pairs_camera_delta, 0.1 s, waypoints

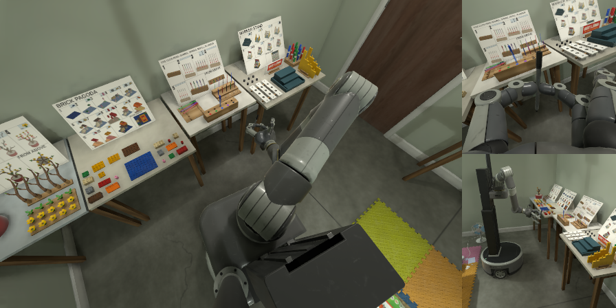R 138 -168 1018, -32 -67 67, 93 -8 36, 1, tips 0 -15 158, 30 110 169, 0 9 159, -30 109 170. Base. Head -25 60. Camera 1707, 0 -50 -87

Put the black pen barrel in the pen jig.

position x=-7 y=-20 z=-6 rotation rx=+6.5 ry=-0.7 rz=-7.2 grip=-1 thumb thumb_x=+0 thumb_y=+2 thumb_z=+0 index index_x=+0 index_y=+0 index_z=+0 middle middle_x=+0 middle_y=-4 middle_z=-2 ring ring_x=+0 ring_y=+1 ring_z=+0 | base forward=+0 left=+0 turn_left=+0.0 | head pan=-0.4 tilt=+0.0
